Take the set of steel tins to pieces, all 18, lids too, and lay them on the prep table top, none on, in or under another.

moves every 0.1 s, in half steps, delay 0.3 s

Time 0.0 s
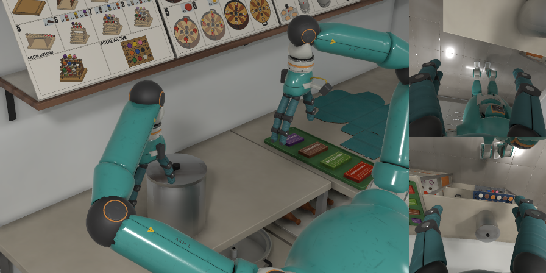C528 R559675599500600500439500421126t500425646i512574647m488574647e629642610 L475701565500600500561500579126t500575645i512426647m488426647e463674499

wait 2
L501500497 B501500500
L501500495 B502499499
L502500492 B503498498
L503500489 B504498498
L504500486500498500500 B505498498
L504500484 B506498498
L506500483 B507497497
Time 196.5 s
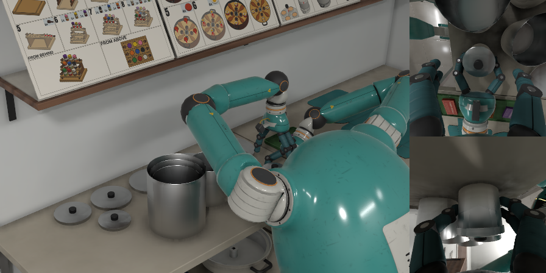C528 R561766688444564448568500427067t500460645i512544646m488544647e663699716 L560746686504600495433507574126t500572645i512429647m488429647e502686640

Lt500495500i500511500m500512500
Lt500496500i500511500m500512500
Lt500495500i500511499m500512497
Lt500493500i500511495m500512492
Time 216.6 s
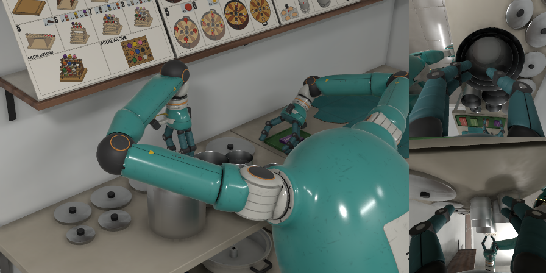C528 R564757728444564448568500427087t500448645i512552647m488552647e658701719 L494718638504600494441507581020t500522644i512485645m488485645e458679580

L583500562502508499500
L585500561500508500500e549486587
L586500563500508500500
L582506561502508499500
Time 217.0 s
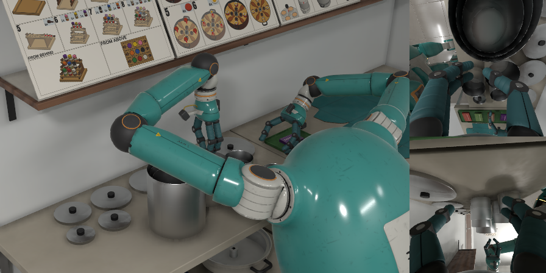C528 R564757728444564448568500427087t500448645i512552647m488552647e658701719 L512718651503600493446507584020t500520645i512483646m488483646e465678602

L582514561502508499500
L578528558502508499500
L576536557502510499500
L572546555502510499500
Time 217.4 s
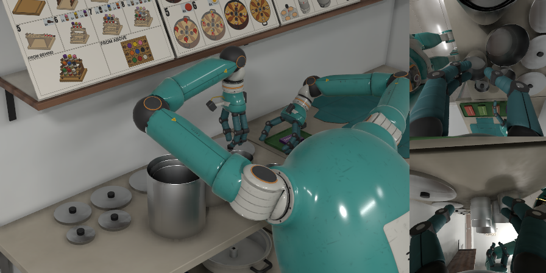C528 R564757728444564448568500427087t500448645i512552647m488552647e659702719 L530719665503600493451508587022t500520645i512481647m488481646e478677620

L573552552502508499500
L570556552500508500500
L565560547502508499500
L548568534
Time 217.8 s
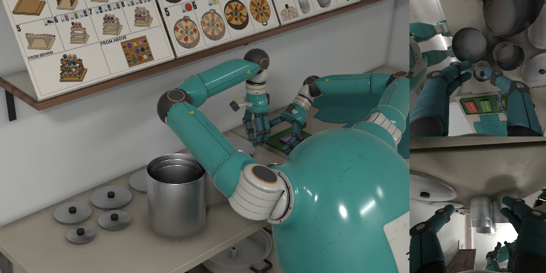C528 R564757728444564448568500427087t500448645i512552647m488552647e659702719 L547728677503600493458508590022t500520645i512481647m488481646e492681633

L528570520502502499500
L512560509
L505544504
L501524502
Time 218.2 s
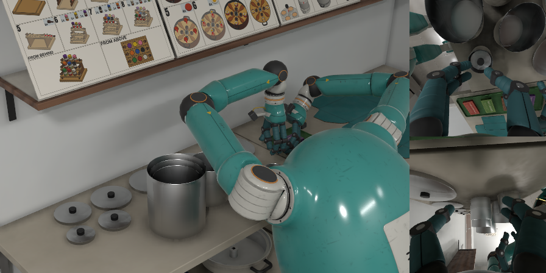C528 R564757728444564448568500427087t500448645i512552647m488552647e659702719 L559742686503600493462508592022t500520645i512481647m488481646e503689641

hold
hold
L500500500
hold
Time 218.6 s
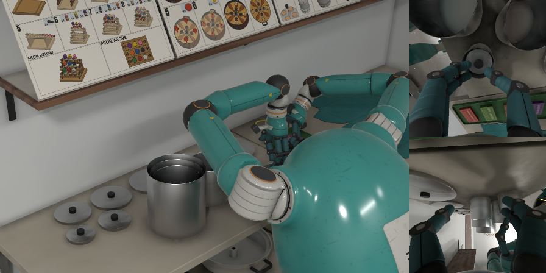C528 R564757728444564448568500427087t500448645i512552647m488552647e659702719 L560750687503600493462508592022t500520645i512481647m488481646e503692641

hold
L499506498
L499512498
L499516498
L500520500
L500520500
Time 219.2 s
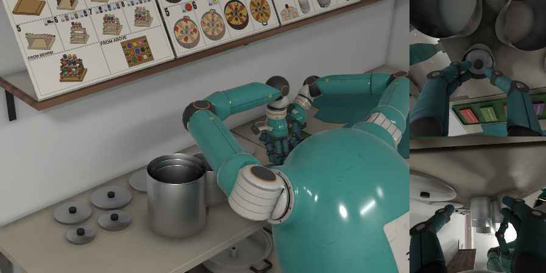C528 R564757728444564448568500427087t500448645i512552647m488552647e659702719 L560751687503600493462507592022t500520645i512481647m488481646e503693641

L498516501
L500512500
L500508500
hold
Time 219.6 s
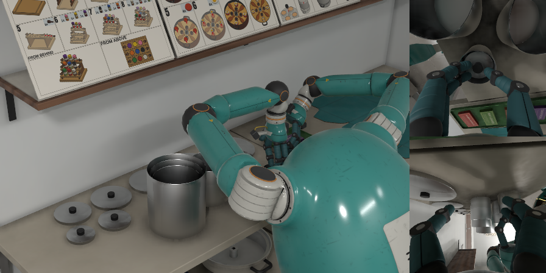C528 R564757728444564448568500427087t500448645i512552647m488552647e659702719 L560755687503600493462508592022t500520645i512481647m488481646e502695641

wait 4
L500502500
hold
L502504499
L502504499
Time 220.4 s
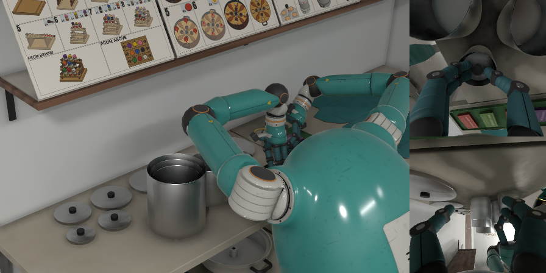C528 R564757728444564448568500427087t500448645i512552647m488552647e659702719 L560756687503600493462507592022t500520645i512481647m488481646e502695641

L500504500
hold
hold
Lt500496500i500505500m500505500
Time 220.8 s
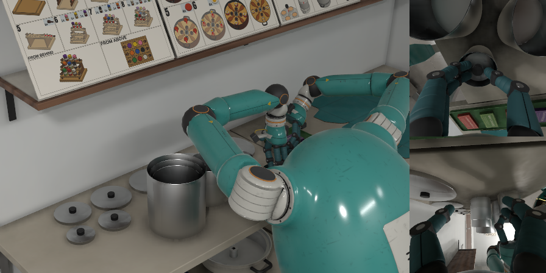C528 R564757728444564448568500427087t500448645i512552647m488552647e659702719 L560757687503600493462507592022t500520645i512481647m488481646e502696641

hold
Li500505500
Lt500496500i500505500m500501500
Lt500498500i500501500
Lt500496499i500503499m500504499
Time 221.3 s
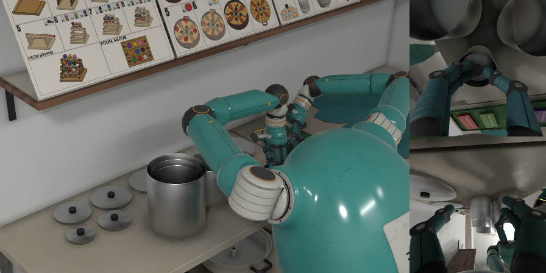C528 R564757728444564448568500427087t500448645i512552647m488552647e659702719 L560757687503600493462507592015t500517645i512485647m488484647e502696641

Lt500492496i500507497m500508497
Lt500488495i500510496m500511496
hold
Lt500489496i500510497
L500502500i500509497
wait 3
L500500500
L500498500
L500496500
L500494500
L500490500
L500490500
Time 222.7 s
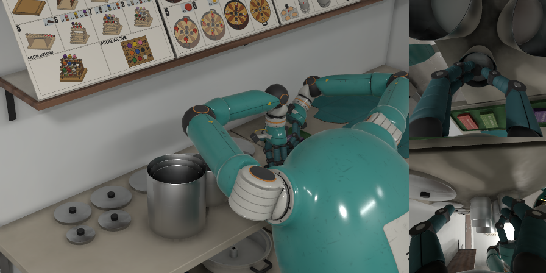C528 R564757728444564448568500427087t500448645i512552647m488552647e659702719 L560756687503600493462508592012t500515645i512487646m488486646e502696641

L500490500
L500488500
L501490502
L501492502
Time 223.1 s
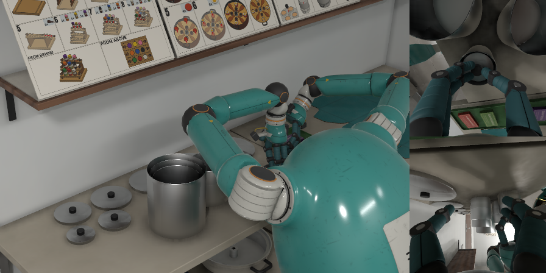C528 R564757728444564448568500427087t500448645i512552647m488552647e659702719 L560755687503600493462508592012t500515645i512487646m488486646e502695641

hold
hold
hold
L497490499
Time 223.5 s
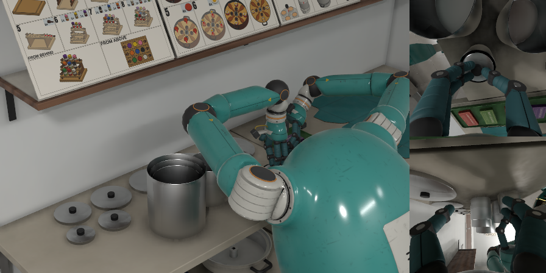C528 R564757728444564448568500427087t500448645i512552647m488552647e659702719 L560753687503600493462507592012t500515645i512487646m488486646e503694641

L497480499
L500468500
L502460499
L500454500
L499452503
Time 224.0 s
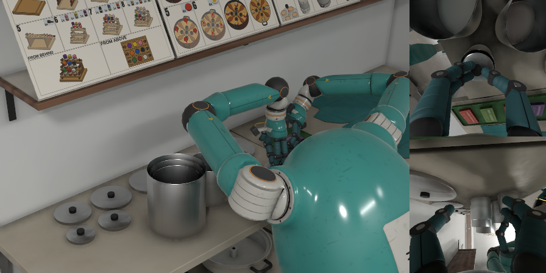C528 R564757728444564448568500427087t500448645i512552647m488552647e659702719 L560749687503600493462507592012t500515645i512487646m488486646e502692641

L497458515
L497472530
L494486541
L492496549
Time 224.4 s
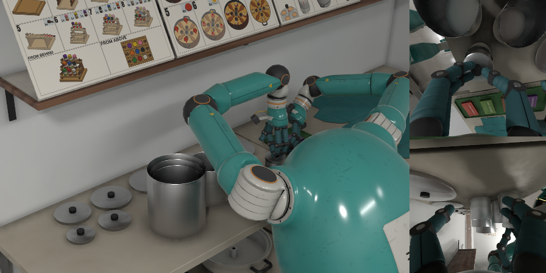C528 R564757728444564448568500427087t500448645i512552647m488552647e659702719 L560739688503600493462507592012t500515645i512487646m488486646e504687641

L488500551
L486498550
L480498549
L476500546
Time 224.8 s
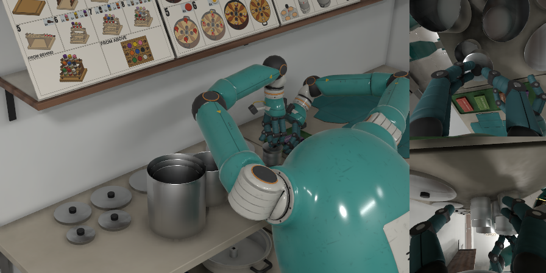C528 R564757728444564448568500427087t500448645i512552647m488552647e659702719 L558738698503600493462508592012t500515645i512487646m488486646e511686643

L474500546
L473504541
L478518534
L485534523
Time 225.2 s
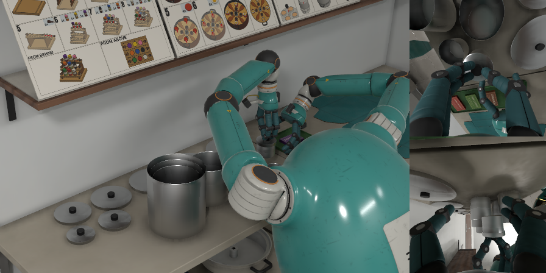C528 R564757728444564448568500427087t500448645i512552647m488552647e659702719 L553738708503600493462508592012t500515645i512487646m488486646e519687646

L493546511
L498550504
L500546500
L500542500
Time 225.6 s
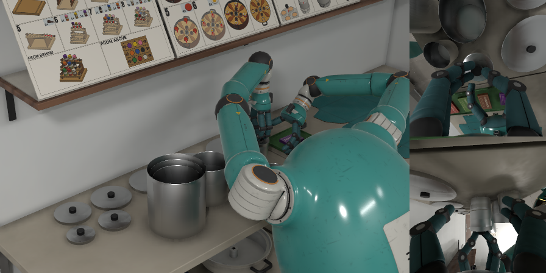C528 R564757728444564448568500427087t500448645i512552647m488552647e659702719 L549744714503600493462508592011t500515645i512487646m488486646e524691647

L500532500
L500524500
L500512500
hold
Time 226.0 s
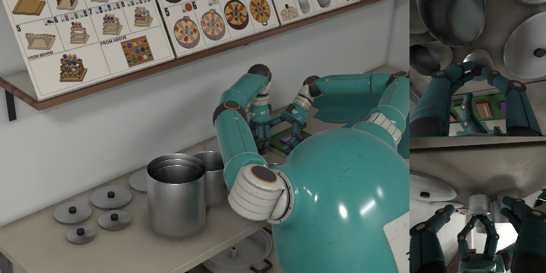C528 R564757728444564448568500427087t500448645i512552647m488552647e659702719 L549753714503600493462508592011t500515645i512487646m488486646e523696647

hold
L500500500
L500502500
L500506500
L500508500
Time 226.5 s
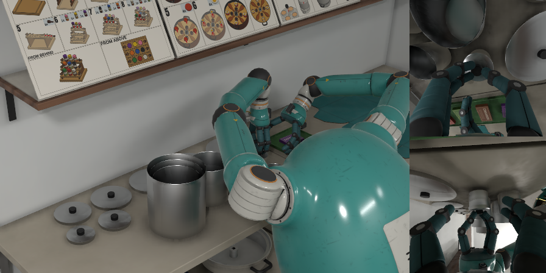C528 R564757728444564448568500427087t500448645i512552647m488552647e659702719 L549755714503600493462507592011t500515645i512487646m488486646e522697647

L500508500
L500508500
L500508500
L500508500
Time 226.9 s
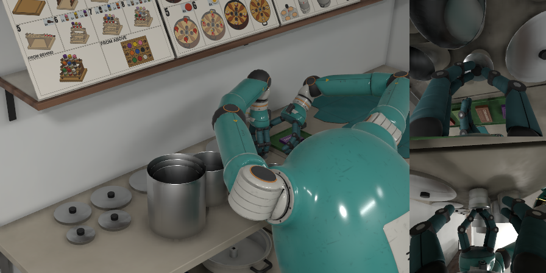C528 R564757728444564448568500427087t500448645i512552647m488552647e659702719 L549757714503600493462507592011t500515645i512487646m488486646e522698647

L500498500
hold
hold
hold
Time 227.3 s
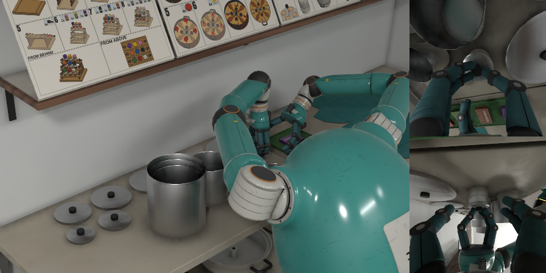C528 R564757728444564448568500427087t500448645i512552647m488552647e659702719 L549757714503600493462507592011t500515645i512488646m488486646e523698647

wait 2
R496504498t500504500i500496500m500496500
R491510493
R486518488i500496500
R481524483t500502500i500499500m500499500
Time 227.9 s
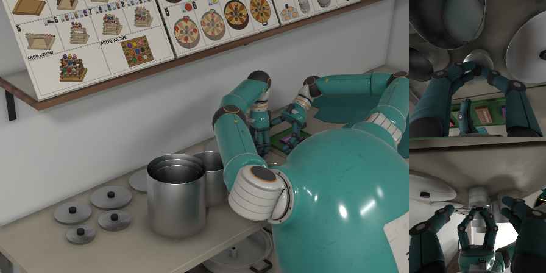C528 R564757728444564448568500427087t500448645i512551647m488552647e658702719 L549757714503600493462507592011t500515645i512488646m488486646e523698647

R477528481t500510500i500493500m500494500
R475526478t500501500i500498500m500498500
R473524474t500509500i500491500m500491500
R470520473t500495500i500502500m500502500
